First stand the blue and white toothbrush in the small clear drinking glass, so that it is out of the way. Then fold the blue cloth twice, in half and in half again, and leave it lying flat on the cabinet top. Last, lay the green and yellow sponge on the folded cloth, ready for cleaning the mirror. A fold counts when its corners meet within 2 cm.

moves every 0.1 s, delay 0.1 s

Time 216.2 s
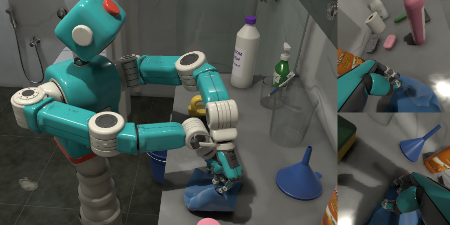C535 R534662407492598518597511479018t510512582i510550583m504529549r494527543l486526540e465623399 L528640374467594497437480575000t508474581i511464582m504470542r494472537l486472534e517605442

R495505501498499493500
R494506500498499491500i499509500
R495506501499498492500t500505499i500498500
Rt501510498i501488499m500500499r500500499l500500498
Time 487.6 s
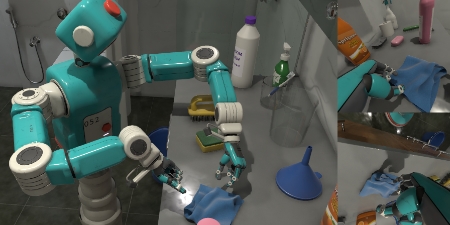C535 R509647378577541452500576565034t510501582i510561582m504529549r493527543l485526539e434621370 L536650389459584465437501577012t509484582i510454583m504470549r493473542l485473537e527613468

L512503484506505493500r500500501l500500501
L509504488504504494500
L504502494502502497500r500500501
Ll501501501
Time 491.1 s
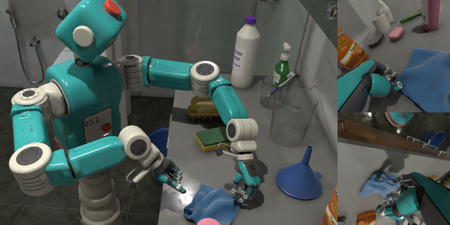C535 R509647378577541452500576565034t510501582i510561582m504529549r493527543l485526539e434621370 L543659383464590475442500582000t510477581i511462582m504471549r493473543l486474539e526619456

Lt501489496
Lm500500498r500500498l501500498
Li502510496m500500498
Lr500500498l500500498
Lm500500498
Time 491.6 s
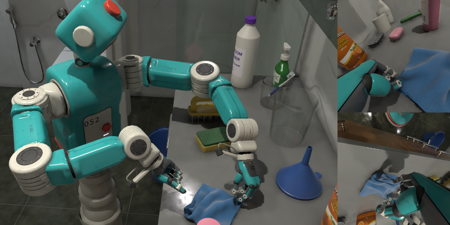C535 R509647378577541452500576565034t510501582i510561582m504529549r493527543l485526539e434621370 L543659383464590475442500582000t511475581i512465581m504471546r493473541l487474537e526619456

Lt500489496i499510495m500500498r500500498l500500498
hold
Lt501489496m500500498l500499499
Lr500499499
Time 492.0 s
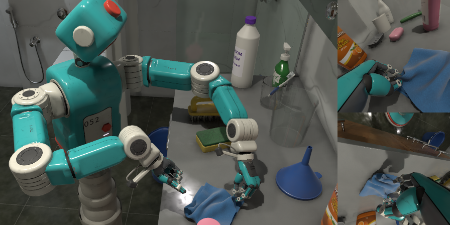C535 R509647378577541452500576565034t510501582i510561582m504529549r493527543l485526539e434621370 L543659383464590475442500582000t510474581i515466582m504471544r493473539l486474535e526619456

Lm500500498
Lm500499499
L498499501500499499500r500499499
L497497502500496500500l500499499
L496496503500491500500
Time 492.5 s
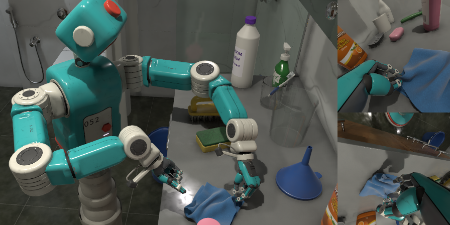C535 R509647378577541452500576565034t510501582i510561582m504529549r493527543l485526539e434621370 L543659383464590475442500581000t511473581i516466582m504470542r493472538l486473534e526618456

L495495505500486500500
L495495506500483500500
L495496506500482500500
L496498505500481500500e499493500
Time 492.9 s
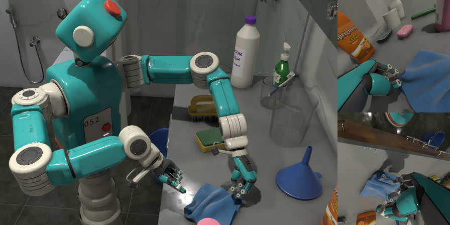C535 R509647378577541452500576565034t510501582i510561582m504529549r493527543l485526539e434621370 L542657385470590468426500567000t510473581i516466582m504470542r493472537l486472533e526613459

L497499505499481500500e500500502
L498499505499481500500
L499500505499481500500
L499500505499482500500
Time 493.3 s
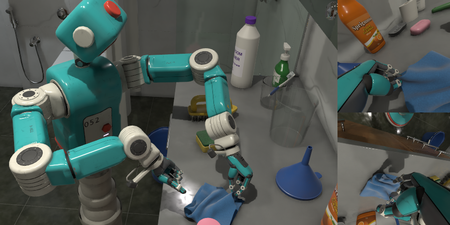C535 R509647378577541452500576565034t510501582i510561582m504529549r493527543l485526539e434622370 L542657386480590460410500545000t510473581i516466582m504470542r493472537l486472533e526611460

L498501505500485500500
L498501504500488500500
L498504503
L497506502
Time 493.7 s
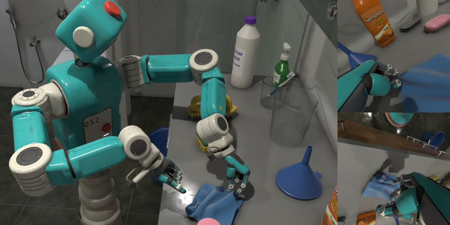C535 R509647378577541452500576565034t510501582i510561582m504529549r493527543l485526539e434622370 L542658388489589457403500526000t510473581i516466582m504470542r493472537l486472533e526611460

L497505502
hold
hold
hold
R501500502501497499500
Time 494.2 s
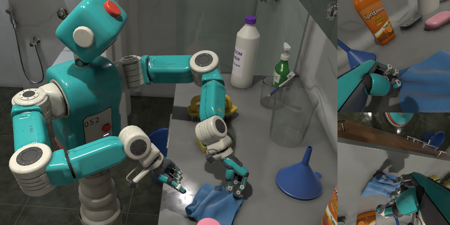C535 R509647378577541452500576565034t510501582i510561582m504529549r493527543l485526539e434622370 L542660388489589457403500525000t510473581i516466582m504470542r493472537l486472533e526612460

R505500505503494499500
R510501508505490499500
R514502509507487499500
R515502510508485499500
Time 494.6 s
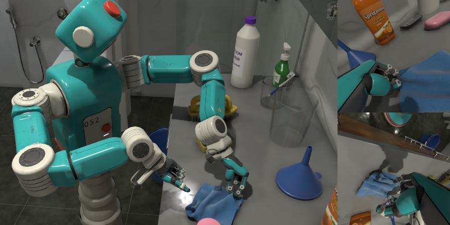C535 R512648380581542460495573568034t510501582i510561582m504529549r493527543l485526539e436623370 L542660388489589457403500526000t510473581i516466582m504470542r493472537l486472533e526612460

R515502510508485498500
R514502510507486498500
R512503509506488498500
R510505507504492499500
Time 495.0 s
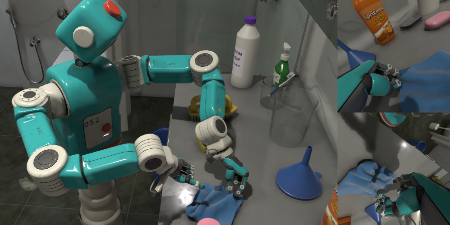C535 R519649384588544483481565573034t510501582i510561582m504529549r493527543l485526539e441626373 L542660388489589457403500526000t510473581i516466582m504470542r493472537l486472533e526612460

R508506506
R506507505
R505509505
R504510505
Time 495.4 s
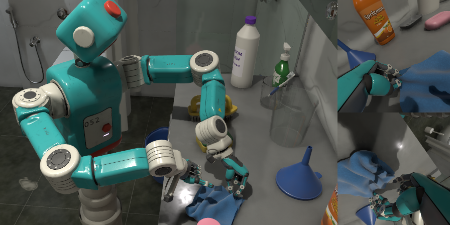C535 R524652387589544491477563574034t510501582i510561582m504529549r493527543l485526539e446628376 L542660388489589457403500526000t510473581i516466582m504470542r493472537l486472533e526612460

R504509505
R502505503
hold
hold
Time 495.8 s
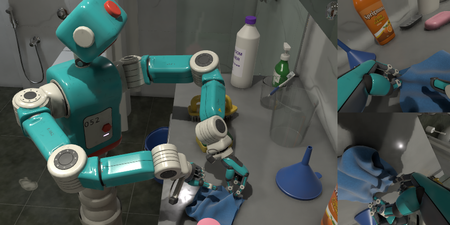C535 R526655389589544491477563574034t510501582i510561582m504529549r493527543l485526539e448630378 L542660388489589457403500526000t510473581i516466582m504470542r493472537l486472533e526612460

hold
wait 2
R498501501
R498502501
R497503500
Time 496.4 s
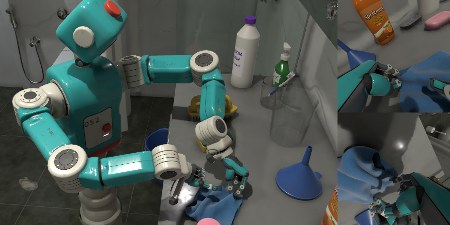C535 R526656389589544491477563574034t510501582i510561582m504529549r493527543l485526539e448630378 L542660388489589457403500526000t510473581i516466582m504470542r493472537l486472533e526612460

R497504500
R497504501
R496503501
hold
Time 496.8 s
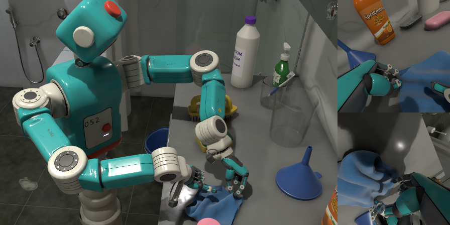C535 R526658389589544491477563574034t510501582i510561582m504529549r493527543l485526539e448631378 L542660388489589457403500526000t510473581i516466582m504470542r493472537l486472533e526612460

hold
R498500500
hold
hold
L501498500
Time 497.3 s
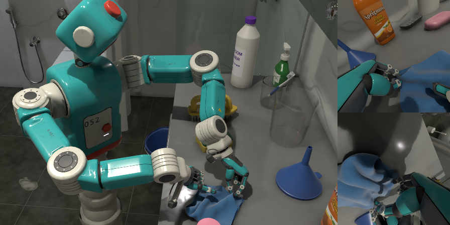C535 R526658389589544491477563574033t510501582i509560582m504529549r493527543l485526539e448631378 L542660388489589457403500526000t510473581i516466582m504470542r493472537l486472533e526612460

Ri501502500 L503497499
Ri502502500 L504497498
L504499498
L502503499
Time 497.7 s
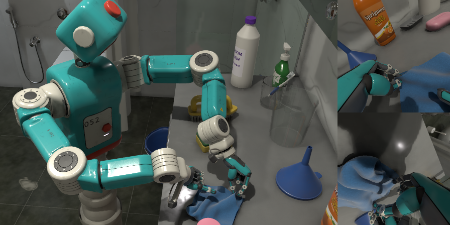C535 R526658389589544491477563574033t510501582i509560583m504529549r493527543l485526539e448631378 L543659388489589457403500526000t510473581i516466582m504470542r493472537l486472533e526612459

L500505500
hold
Ri502503500 L498501501
hold
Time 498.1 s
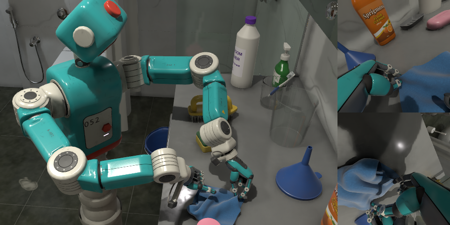C535 R526658389589544491477563574033t510501582i509560583m504529549r493527543l485526539e448631378 L545661387489589457403500526000t510473581i516466582m504470542r493472537l486472533e526613458

R498500501
hold
L499499500
Ri502504500 L499496500
L499494500
L499493500
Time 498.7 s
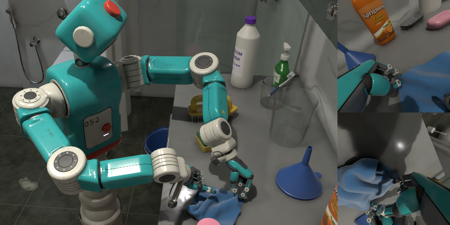C535 R526658389589544491477563574033t510501582i510560583m504529549r493527543l485526539e448631378 L545660387489589457403500526000t510473581i516466582m504470542r493472537l486472533e526613458

L499493500
hold
Ri503505500 L499498500
hold
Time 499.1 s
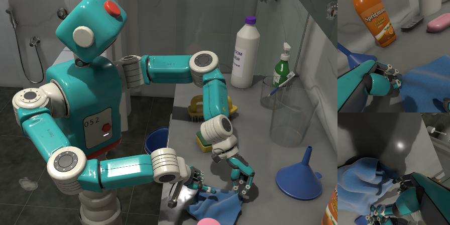C535 R526658389589544491477563574033t510501582i510560583m504529549r493527543l485526539e448631378 L545658387489589457403500526000t510473581i516466582m504470542r493472537l486472533e525612459

hold
L498502501
L497504501
Ri502506499 L496505501
L496505501
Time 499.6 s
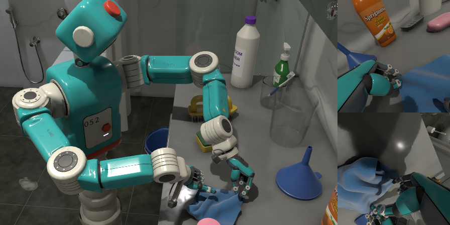C535 R526658389589544491477563574033t510501582i510560584m504529549r493527543l485526539e448631378 L545659387489589457403500525000t510473581i516466582m504470542r493472537l486472533e526613458

Lt501495498i497506497m500501501r500500501l500500501
Ri502506498 Lt501503500i496498500m500501505r500501502l501501503
Lt501509501i496491501r500502505l501502504
Lt502510501i498490501m500501505r500501503l500501504
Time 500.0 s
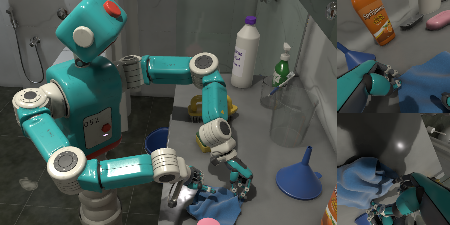C535 R526658389589544491477563574033t510501582i510560583m504529549r493527543l485526539e448631378 L544661387489589457403500526000t508474581i513465582m505471543r494472538l486473534e526613458

L498500500i498492501m500500504r500500502
Lt500503500r500500501l500500502
Ri502506499 Li499499500r500501502
L498499501
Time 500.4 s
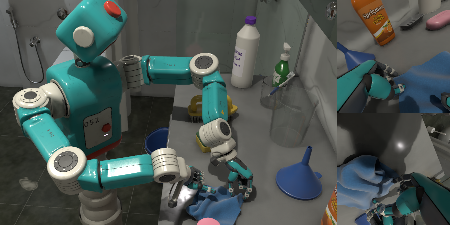C535 R526658389589544491477563574034t510501582i510560582m504529549r493527543l485526539e448631378 L544661387489589457403500526010t510483582i510455583m505471549r494474542l486474539e526613458

L499498501t500500501r500500501
L499497501
Ri502506500 L498497501r500499501
hold
hold
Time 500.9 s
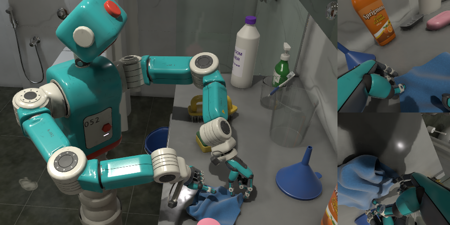C535 R526658389589544491477563574034t510501582i510561582m504529549r493527543l485526539e448631378 L544660387489589457403500526010t510483582i510455583m505471549r494474543l486474539e526613458

hold
Ri502507499 L499494502
L499488503
L500486504e499492501
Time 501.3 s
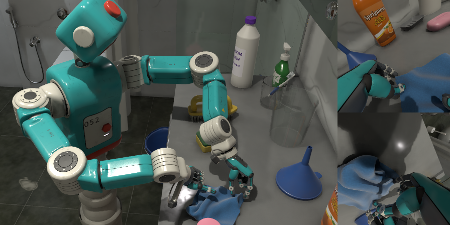C535 R526658389589544491477563574034t510501582i510561583m504529549r493527543l485526539e448631378 L545658387489589457403500525010t510483583i510455583m505471549r494473544l486474539e526613459

L501488505500500501500e499492502
L502490505498504501500
L503493506496508502500
L505493507494512503500
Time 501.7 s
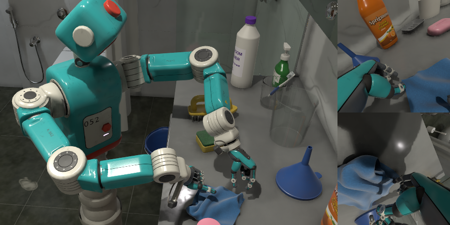C535 R526658389590544491477563574034t510501582i510561583m504529549r493527543l485526539e448631378 L546654389486588455404500529010t510483583i510455583m505471549r494473544l486474539e526610462

L507493508493515504500
L509493508493516504500
L509492507492515504500
L508493506493514503500
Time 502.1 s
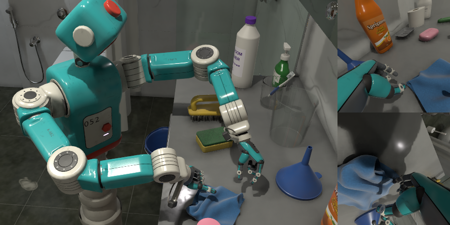C535 R526658389589544491477563574034t510501582i510561583m504529549r493527543l485526539e448631378 L549651392471582451413498549010t510483583i510455583m505471549r494473544l486474539e527612468

L506493505494513503500
L503494504495510502500
L500496503496506501500
L498498502
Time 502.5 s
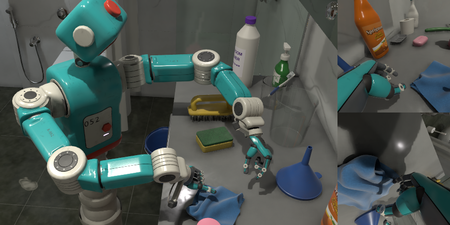C535 R526658389589544491477563574034t510501582i510561583m504529549r493527543l485526539e448631378 L552649394460577450422499562010t510483583i510455583m505471549r494473544l486474539e527616470

L498499501500501500500
Ri503507498
hold
hold
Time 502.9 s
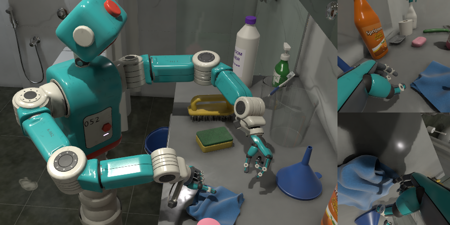C535 R526658389589544491477563574034t510501582i510561583m504529549r493527543l485526539e448631378 L552648394459576450423500563010t510483583i510455583m505471549r494473544l486474539e527617471

hold
hold
L497499500
hold
Ri502507500 L497499500
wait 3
L495502498501497498500
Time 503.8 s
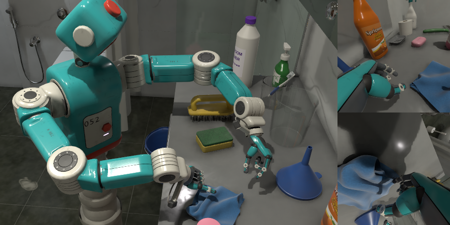C535 R526658389590544491477563574034t510501582i510561583m504529549r493527543l485526539e448631378 L552648394459576450423500563010t510483583i510455583m505471549r494473544l486474539e527617470

L492504495502494496500
L489506492503491493500
L487507490504488492500
L485506488504487491500
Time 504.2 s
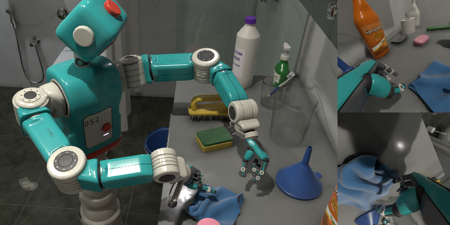C535 R526658389589544491477563574034t510501582i510561583m504529549r493527543l485526539e448631378 L550650392467580450418502557010t510483583i510455583m505471549r494473544l486474539e527614469

Ri502507498 L485506489503488491500
L488506491502490493500
L492506494501492495500
L495507497
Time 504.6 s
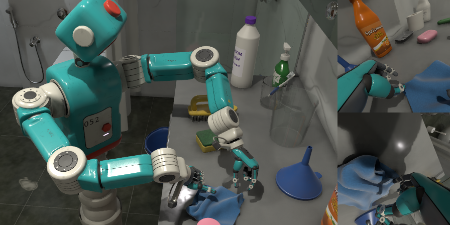C535 R526658389590544491477563574034t510501582i510561583m504529549r493527543l485526539e448631378 L546654387485585450410510543010t510483583i510455583m505471549r494473544l486474539e526612464

L496509500
L497510500
L497510501t500496500i501505500
L497505501t500493498i501506498m500500499r500500499
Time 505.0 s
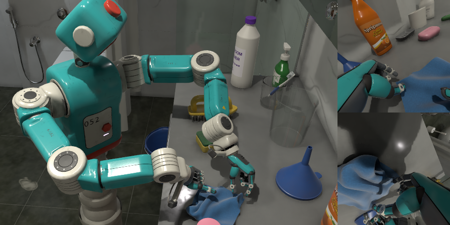C535 R526658389589544491477563574034t510501582i510561582m504529549r493527543l485526539e448631378 L545657386489586450409512540010t510483583i510455583m505471549r494473544l486474539e526614463

L496501501t499494500i500505500r500501500
L496500501t500495500i500504500
L496500502i500502501
Lt500495500i500504500m500500501
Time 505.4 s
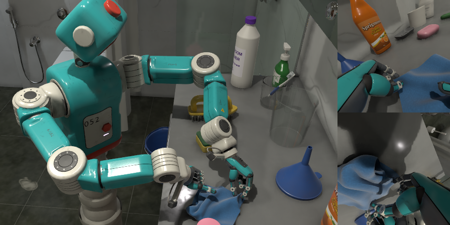C535 R526658389590544491477563574034t510501582i510561582m504529549r493527543l485526539e448631378 L544659386489586450409512540001t510477582i510461583m505471549r494474544l486474539e527615463

Lt500495500i501505500r500499500
Lt500494500
Lt500493499i501506499
Ri502507499 Li501507498
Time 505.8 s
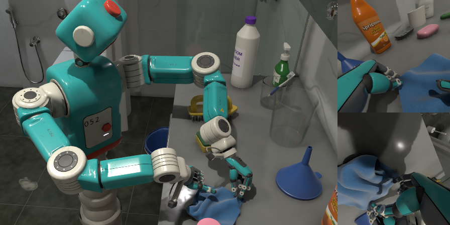C535 R526658389590544491477563574034t510501582i510561582m504529549r493527543l485526539e448631378 L544659387489586450409512540000t510474583i511463584m505471549r494473544l486474539e527615463

Ri502507500 Lt500492498i501506498
Lt501487496i502512496m500500499r500500499
Lt502481493i503517493m500500498r500500498l500500498
Lt502478491i503519491
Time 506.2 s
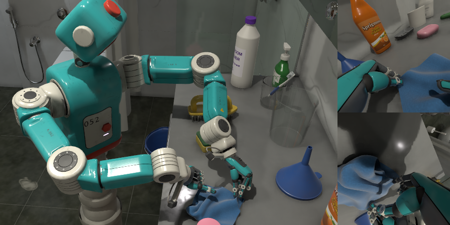C535 R525658389590544491477563574034t510501582i510561584m504529549r493527543l485526539e448631378 L544659386489586450409512540000t511473583i512464584m505471549r494473543l486474539e527615463

Lm500500498r500500498
Lm500500498r500500498l501500498
Ri502508498 L499499501
Lm500500498r500500498
L499500501m500500498l500500498
Lr500500498
